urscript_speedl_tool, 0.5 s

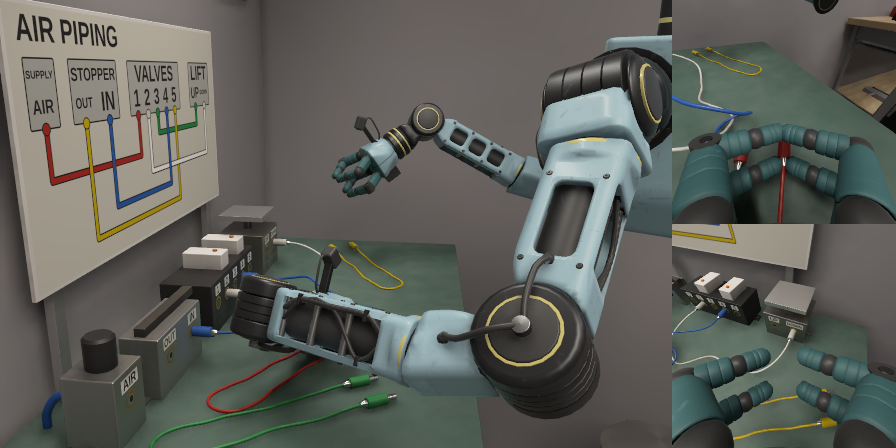R 2 227 1154, -80 57 -18, -23 0 97, 22, tips 19 -19 109, 19 19 109, -19 19 109, -19 -19 109. L 35 353 793, 53 41 74, 81 -1 -58, 0, tips 19 4 109, 19 -6 110, -19 -10 110, -19 10 110. Base. Camera 380, 0 25 97, 100 0 0

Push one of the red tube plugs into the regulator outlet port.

speedl(in_tool([0.000, 0.000, 0.000, 0.00, 0.00, 0.00]), a=5) # right
rq_move(206) # right
set_thumb([0.000, 0.000, 0.000]) # right
set_index([0.000, 0.000, 0.000]) # right
set_middle([0.000, 0.000, 0.000]) # right
set_ring([0.000, 0.000, 0.000]) # right
speedl(in_tool([0.072, -0.011, -0.142, 0.73, 0.06, -0.31]), a=5) # left
rq_move(255) # left
set_thumb([0.000, 0.000, 0.000]) # left
set_index([0.000, 0.000, 0.000]) # left
set_middle([0.000, 0.000, 0.000]) # left
set_ring([0.000, 0.000, 0.000]) # left
set_base([0.000, 0.000, 0.000])
